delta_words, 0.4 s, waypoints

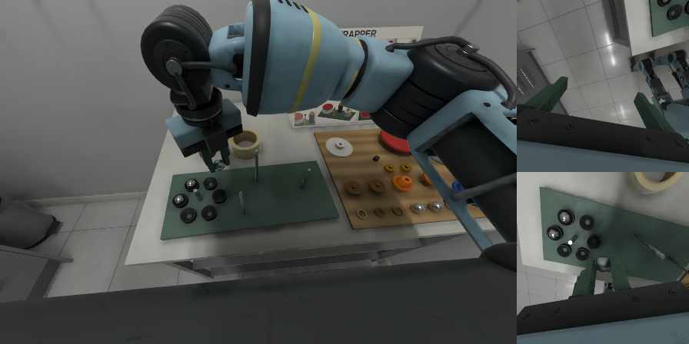R -86 289 232, 1 100 0, 83 0 55, 24. L -420 182 65, 0 100 0, 91 0 -41, 110. Base. Head -5 54. Camera 442, 0 81 58, 100 0 0

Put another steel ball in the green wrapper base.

R left 52 down 62 away 32 ccw 2 close 5 L right 0 tipaway 0 B500500500
